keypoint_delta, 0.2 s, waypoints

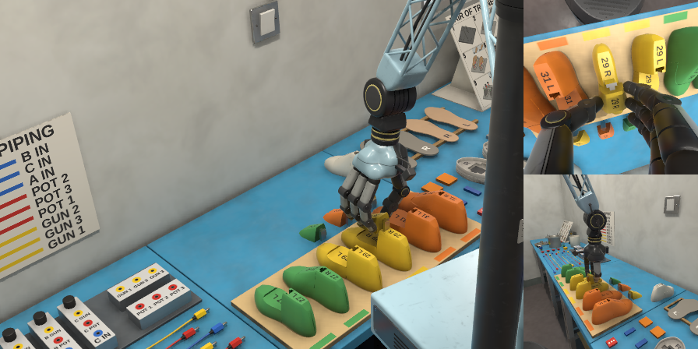R 169 956 1342, -12 99 -9, -90 -14 -42, 37, tips 0 -25 175, 30 29 182, 0 35 181, -30 44 178. Camera 1067, -5 53 85, 100 9 0

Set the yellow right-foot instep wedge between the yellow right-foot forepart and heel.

R501502500486498493513502505t500517494i500488497m500486497r500500500
